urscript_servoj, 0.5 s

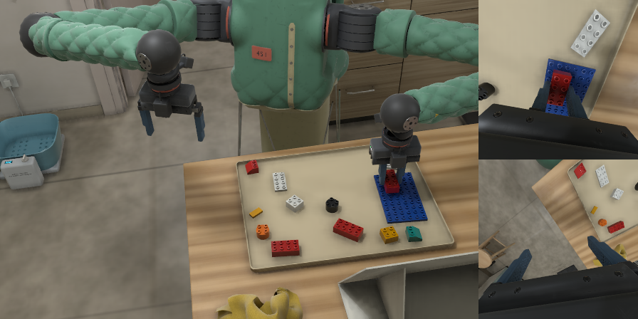R joints 113 36 -86 99 -69 103 -114, 728 -104 263, 0 0 -100, 0 100 0, 110. L joints 108 75 -99 129 98 -93 70, 570 377 41, 0 0 -100, -27 96 0, 31. Torso joints 480. Camera 1605 334 1067, -69 -23 -68, -25 97 -8
servoj([1.9664, 0.6342, -1.5053, 1.7350, -1.2052, 1.8043, -1.9870]) # right
rq_move(0) # right
servoj([1.8855, 1.3106, -1.7284, 2.2547, 1.7144, -1.6285, 1.2177]) # left
rq_move(183) # left
set_torso([0.480])

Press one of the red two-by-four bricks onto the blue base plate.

servoj([1.8713, 1.3126, -1.7331, 2.2540, 1.7018, -1.6166, 1.2228]) # left
rq_move(207) # left
